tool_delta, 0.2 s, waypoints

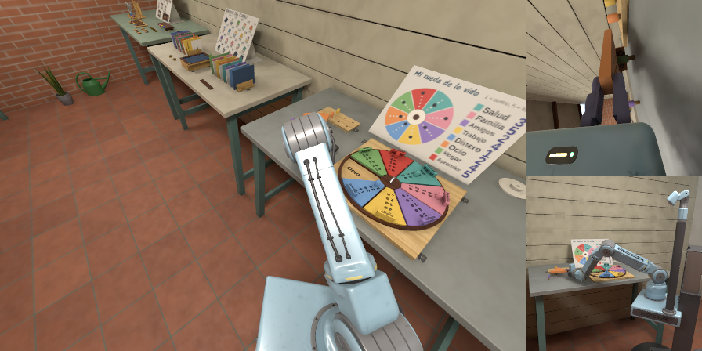R 248 551 744, 38 8 92, 0 100 -8, 14. Base. Camera 1448, 0 76 65, 100 0 0

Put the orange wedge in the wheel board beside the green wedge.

R500496500500500500486 B500500500
